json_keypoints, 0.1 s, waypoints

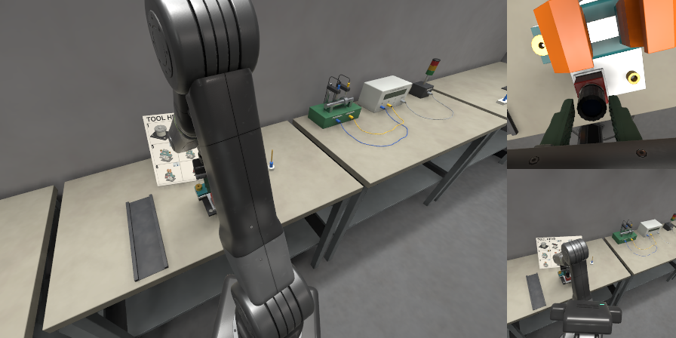R 410 214 167, 0 0 -100, 44 -90 0, 39. Base. Camera -87 13 736, 72 10 -68, 14 -99 0
{"arm": {"points": [410.1, 213.6, 287.5, 397.3, 240.0, 167.5, 423.4, 187.3, 167.5]}, "base": [0.0, 0.0, 0.000]}

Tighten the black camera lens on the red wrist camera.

{"arm": {"points": [410.0, 214.4, 287.5, 405.9, 223.5, 167.5, 414.7, 205.5, 167.5]}, "base": [-0.3, 0.2, -0.001]}
